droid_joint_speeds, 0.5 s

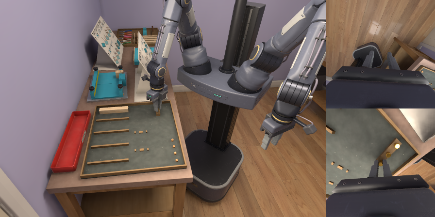R joints -34 51 -36 118 22 21 76, 392 -157 50, 0 1 -100, -100 -2 0, 13. L joints 26 20 3 113 -29 42 -118, 378 371 140, 0 0 -100, 91 -42 0, 39. Torso joints 585. Base. Camera 1025 400 713, -61 -50 -62, -64 77 0

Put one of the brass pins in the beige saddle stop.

[-0.33, -0.37, -0.39, -0.05, -0.23, 0.49, 0.10, 0.93, 0.00, 0.00, 0.00, 0.00, 0.00, 0.00, 0.00, 0.64, 0.000, 0.000, 0.000, 0.000]
